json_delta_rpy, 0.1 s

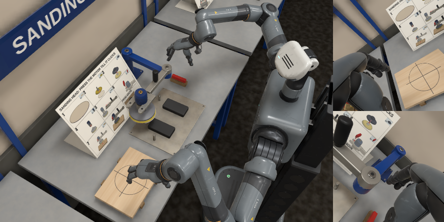R 536 -194 1056, 1 0 -100, 100 -1 1, 95, tips 17 -10 123, 29 101 125, 6 103 125, -18 103 121. L 404 452 1143, 0 0 -100, -100 0 0, 96, tips 17 13 122, 29 -106 123, 6 -107 125, -18 -107 121. Base. Camera 193 858 2119, 22 -56 -80, -93 -37 1

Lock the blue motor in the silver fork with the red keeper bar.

{"right": {"position": {"x": -2.0, "y": -7.6, "z": -20.5}}}
